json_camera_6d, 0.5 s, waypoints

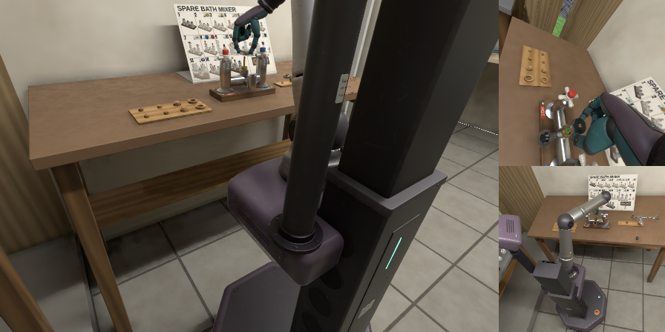R -14 -391 918, -5 84 53, -99 -10 6, 14, tips 15 27 124, 15 68 125, 7 45 63, -10 42 56, -22 41 51. Base. Camera 1151, 5 -84 -53
{"arm": {"position": [-0.014, -0.391, 0.918], "rotation": [-0.099, 0.527, -0.844, -0.994, -0.097, 0.056], "gripper": 0.014, "thumb": [0.015, 0.027, 0.124], "index": [0.015, 0.068, 0.125], "middle": [0.007, 0.045, 0.063], "ring": [-0.010, 0.042, 0.056], "little": [-0.022, 0.041, 0.051]}, "base": [0.000, 0.000, 0.000]}

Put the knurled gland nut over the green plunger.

{"arm": {"position": [-0.014, -0.381, 0.925], "rotation": [-0.100, 0.527, -0.844, -0.994, -0.097, 0.057], "gripper": 0.000, "thumb": [0.016, 0.041, 0.120], "index": [0.017, 0.055, 0.121], "middle": [0.007, 0.045, 0.062], "ring": [-0.010, 0.042, 0.056], "little": [-0.021, 0.041, 0.051]}, "base": [0.000, 0.000, 0.000]}
